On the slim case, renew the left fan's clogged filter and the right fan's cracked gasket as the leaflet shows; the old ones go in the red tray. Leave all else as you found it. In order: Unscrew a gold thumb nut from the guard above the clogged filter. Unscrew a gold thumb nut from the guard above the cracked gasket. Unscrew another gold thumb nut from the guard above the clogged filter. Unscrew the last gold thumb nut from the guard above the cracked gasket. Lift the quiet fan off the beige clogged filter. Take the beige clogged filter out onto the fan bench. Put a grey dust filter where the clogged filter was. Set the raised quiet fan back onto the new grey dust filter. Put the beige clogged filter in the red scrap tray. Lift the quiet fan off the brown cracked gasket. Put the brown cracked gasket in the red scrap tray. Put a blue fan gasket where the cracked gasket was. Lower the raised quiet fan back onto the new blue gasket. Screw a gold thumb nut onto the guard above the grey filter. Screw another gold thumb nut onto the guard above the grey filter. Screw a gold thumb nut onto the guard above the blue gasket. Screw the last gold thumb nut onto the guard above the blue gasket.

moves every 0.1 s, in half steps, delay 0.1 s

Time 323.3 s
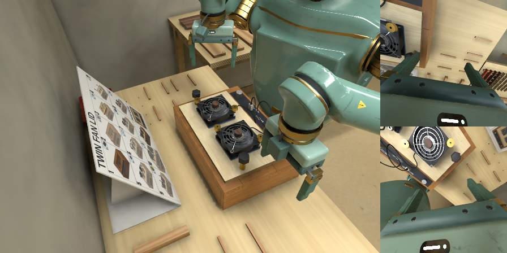C546 R512611421500600500401500516110e483548487 L543620326500600500540500409110e612585317

done
